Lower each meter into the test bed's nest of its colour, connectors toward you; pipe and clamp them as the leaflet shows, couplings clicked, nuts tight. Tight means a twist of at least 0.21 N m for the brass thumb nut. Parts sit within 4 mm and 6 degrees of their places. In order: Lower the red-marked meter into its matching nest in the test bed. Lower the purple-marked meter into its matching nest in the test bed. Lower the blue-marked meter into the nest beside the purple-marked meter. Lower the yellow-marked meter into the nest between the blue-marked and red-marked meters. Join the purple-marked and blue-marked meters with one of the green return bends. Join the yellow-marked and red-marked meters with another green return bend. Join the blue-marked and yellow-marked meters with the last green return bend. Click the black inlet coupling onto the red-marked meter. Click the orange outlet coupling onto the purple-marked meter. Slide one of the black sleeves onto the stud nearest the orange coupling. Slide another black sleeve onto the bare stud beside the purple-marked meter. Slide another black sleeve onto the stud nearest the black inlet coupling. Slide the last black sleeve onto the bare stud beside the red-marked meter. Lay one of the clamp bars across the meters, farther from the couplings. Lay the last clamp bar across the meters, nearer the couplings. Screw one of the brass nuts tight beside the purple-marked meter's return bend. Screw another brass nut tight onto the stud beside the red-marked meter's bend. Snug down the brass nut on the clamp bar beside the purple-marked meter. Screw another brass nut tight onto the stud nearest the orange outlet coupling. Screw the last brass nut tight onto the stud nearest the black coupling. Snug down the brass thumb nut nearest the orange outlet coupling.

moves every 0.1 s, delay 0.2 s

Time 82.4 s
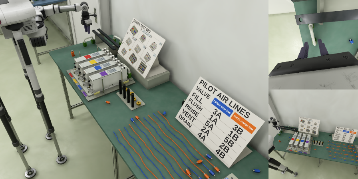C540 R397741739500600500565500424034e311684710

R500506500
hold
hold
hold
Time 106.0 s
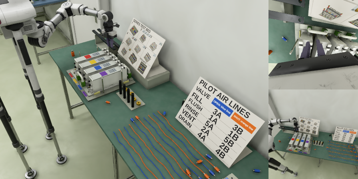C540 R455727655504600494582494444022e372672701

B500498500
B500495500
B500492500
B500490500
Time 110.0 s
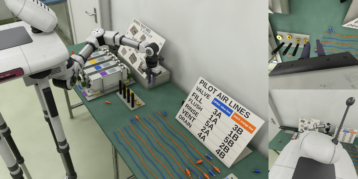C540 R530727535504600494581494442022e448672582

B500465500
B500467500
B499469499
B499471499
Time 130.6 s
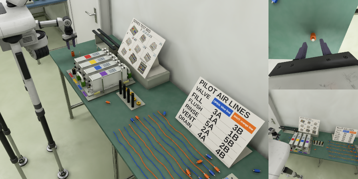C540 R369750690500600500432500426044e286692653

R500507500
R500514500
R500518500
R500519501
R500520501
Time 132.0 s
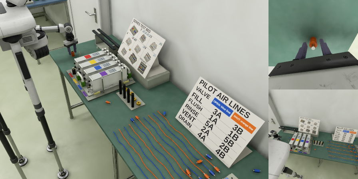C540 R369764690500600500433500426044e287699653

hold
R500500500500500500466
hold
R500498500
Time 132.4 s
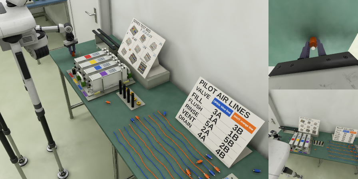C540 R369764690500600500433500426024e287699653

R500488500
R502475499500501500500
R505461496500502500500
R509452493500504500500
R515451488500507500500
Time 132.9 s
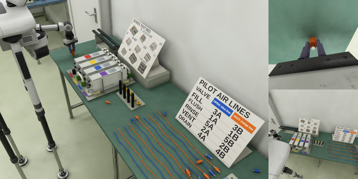C540 R370759690500600500432500426023e287697653

R521454483499509500500
R527461477499512500500
R532466472500515500500
R536473466500517500500
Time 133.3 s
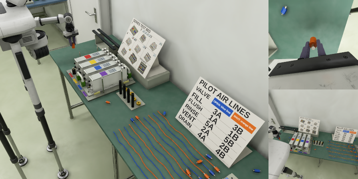C540 R375739685500600500426500433023e290687655

R540479461500519500500
R541486455499521500500
R541491452499522500500
R539495448500522500500
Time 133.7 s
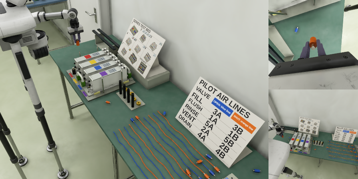C540 R390728672500600501412500452023e300680662

R537497446500522500500
R534499444500522499500
R531499442499522499500
R527499440499523500500
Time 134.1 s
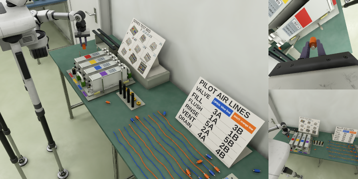C540 R406725651499600501402500482023e318676669

R523499439499523500500
R519500438499522500500
R516500437500522499500
R513499436500522499500
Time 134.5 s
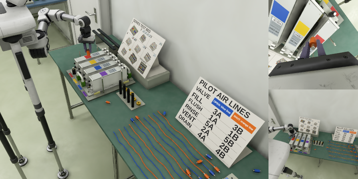C540 R417724626500600500401500514023e340673673

R510499435499523500500
R506499434499523500500
R503500434499522500500
R500501435500522500500
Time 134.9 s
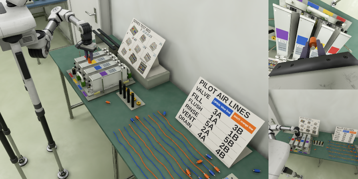C540 R423724600500600501410500545023e366670670

R498505438500521500500
R496515447499518500500
R496526460499514500500
R497540477499508500500
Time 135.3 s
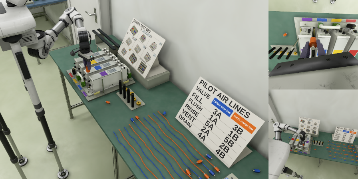C540 R423725573500600501429500570023e392666658

R499548490500504500500
R499545497
R500535499
R500523500
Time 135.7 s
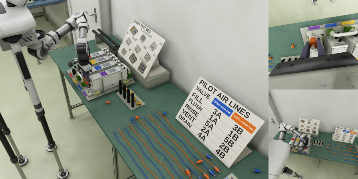C540 R422740562500600501439499579023e405671650

R500514501
R500507501
hold
R500500500
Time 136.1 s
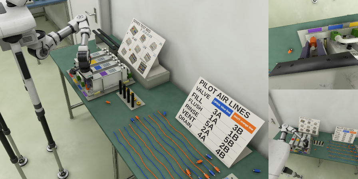C540 R422751561500600501439500580023e407676649

hold
R500501500
R501506500499500500500
R501510500
R501511501
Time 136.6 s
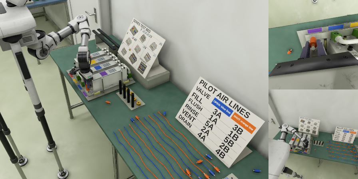C540 R422752561500600500439500580023e407677649

R500509500
R500507500
R500508500
R500509500
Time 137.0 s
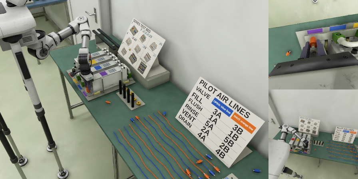C540 R422756562500600500439500579023e408679649

R500509500
R500511500
R500512500
R500509500
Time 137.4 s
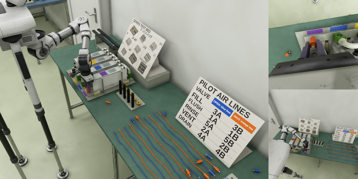C540 R422758562501600500439501580023e408680649

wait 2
R500503500
R500499500
R500498500
hold
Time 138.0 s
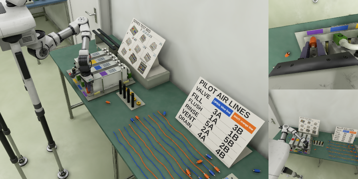C540 R422758562500600500439500580023e408680649

hold
R500500500
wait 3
R500500500500500500517
hold
hold
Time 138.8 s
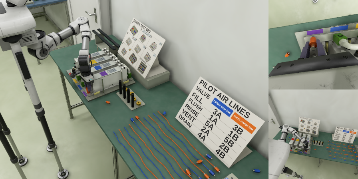C540 R422758562500600500439500580023e408680649

hold
hold
hold
R500495500
R500484500
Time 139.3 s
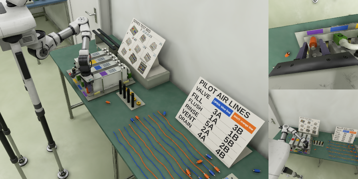C540 R422758562500600500439500580040e408680649

R501471500
R502458499
R505451497
R512452495500499500500
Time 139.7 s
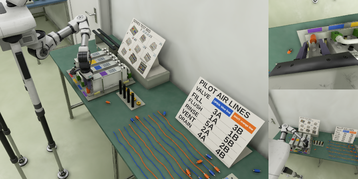C540 R422750562500600500439500579040e407677650

R522458491500498500500
R533466487500498500500
R542475482500497500500
R550485479500497500500
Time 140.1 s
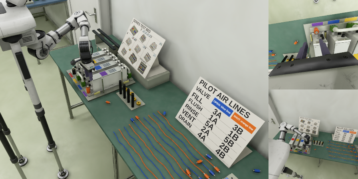C540 R428731559501600499438501578040e405668648

R556493477500496500500
R558499476500496500500
R559502476500496499500
R559504476500496499500
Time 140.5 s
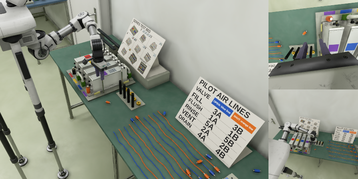C540 R449725550500600499434500575040e415666637

R559504476500496499500
R559504475500496499500
R558504475500496499500
R556505477500496499500
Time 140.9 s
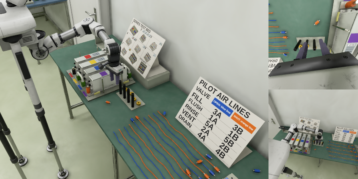C540 R473726540499600499430500572040e425669620

R548508481
R535514487500498498500
R521517492
R510516496
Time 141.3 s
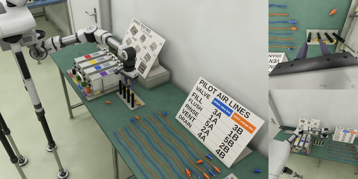C540 R494729531499600499427500569040e433674600

R504512498
hold
hold
R500500501
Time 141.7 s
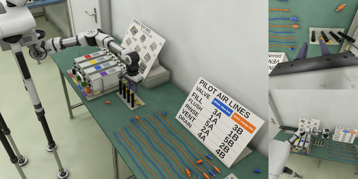C540 R498734530500600499427501568040e434678595

hold
R500503501500500500494
R500511501501500501500
R501518502
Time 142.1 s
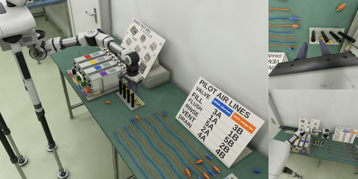C540 R498734530501600499427501568040e434678595

R501522501
R500520501
R500516500
R500511500
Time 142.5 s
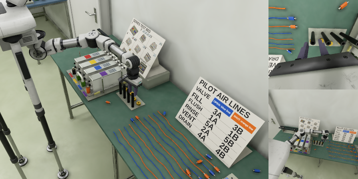C540 R498742530500600500427500568034e435681595

R500506500
hold
R500500500
hold
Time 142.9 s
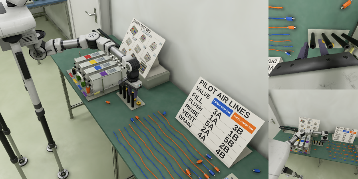C540 R498746530500600500427500568034e435684595

R500500500500499500466
R500500500
hold
hold
hold
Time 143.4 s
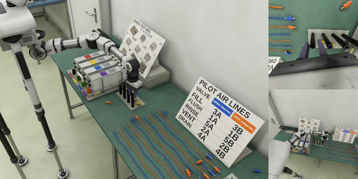C540 R498746530500600500426500567022e435684595

hold
R500495500
R500485500
R498471500
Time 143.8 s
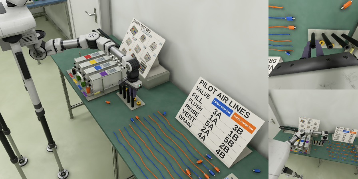C540 R498745530500600500426500567016e435684595

R494459500500497500500
R484455501500491500500
R469457502500482500500
R456463505500474500500
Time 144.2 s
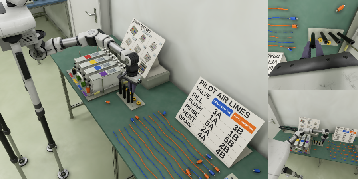C540 R496733530500600500424500565016e434678596

R447469510500469501500
R444473516500466501500
R445475523500465501500e479483543
R448475530499465501500e477488545
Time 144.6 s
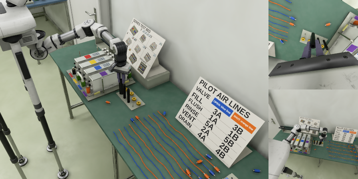C540 R475717534501600500404501527016e427664611

R453475537499465501500e476496546
R459474542500466501500e472493544
R466476544500467501500
R473483541500471501500
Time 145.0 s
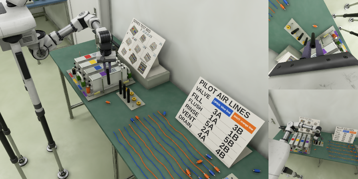C540 R456706548501600500402501478016e417660630

R481495532500478501500e479503528
R489505521500486501500e492516520
R496511511500493501500e499516511
R498510505
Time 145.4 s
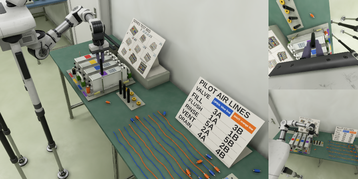C540 R448702561501600500414501450016e407657640

R499505501
hold
hold
R501505500
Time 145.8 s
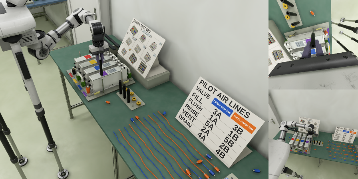C540 R447705563500600500416500446016e407662643

R500508501
R500510501
R500509501
R500508500
R500506500
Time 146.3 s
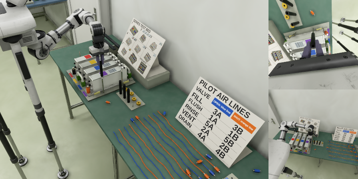C540 R447708563500600500415500447016e407663644

hold
R500501500
hold
hold
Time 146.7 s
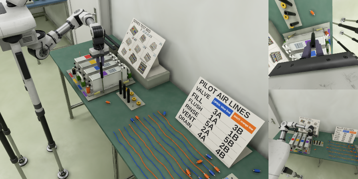C540 R447711563500600500415500447016e407664644

R500512500
R500524500
R500536500
R500542500
R500546500
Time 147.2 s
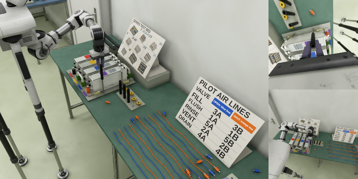C540 R447716563500600500415500447016e408666644

R500545500
R500539500
R500531500
R500522500
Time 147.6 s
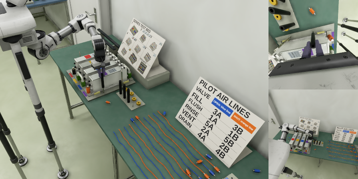C540 R447736563500600500416500446016e410676646

R499514500
R499507500
R500502500
hold
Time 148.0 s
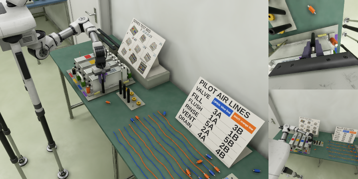C540 R447744563500600500416500446016e411679646

hold
R500501500500500500518
hold
hold
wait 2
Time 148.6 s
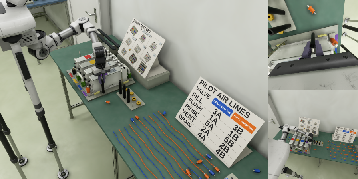C540 R447744563500600500416500446020e411679646

hold
R500494500
R500484500
R502471499
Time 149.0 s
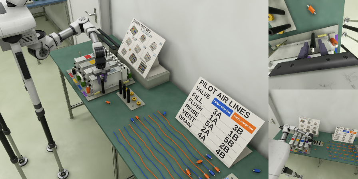C540 R447744563500600500416500446034e411679646

R504461498
R511461495
R521470490
R533483483
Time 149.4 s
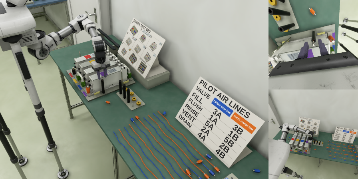C540 R448732563500600500416500446034e410674646

R545496478
R552505475
R554509473
R553510474
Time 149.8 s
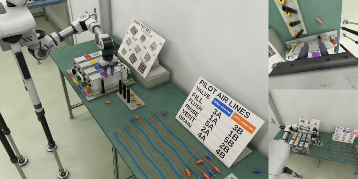C540 R463726555500600500415500447034e417671636

R551510475
R543511479
R531512484
R520513491
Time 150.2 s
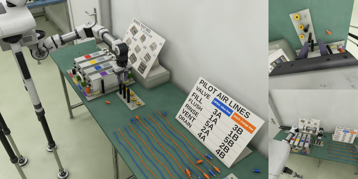C540 R484729545499600500416499446034e428674618

R510512496
R504509499
hold
hold
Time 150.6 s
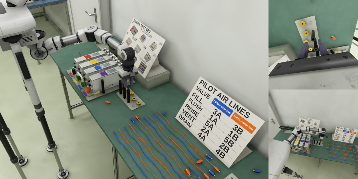C540 R491734541499600500416499446034e431678610

hold
R499508500
R499516500
R499521500
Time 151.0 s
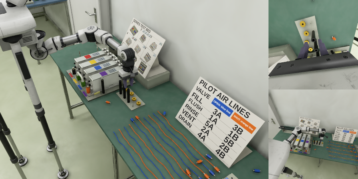C540 R491735541500600500416500446034e431679610

R500520500
R500517500
R500512500
R500506500
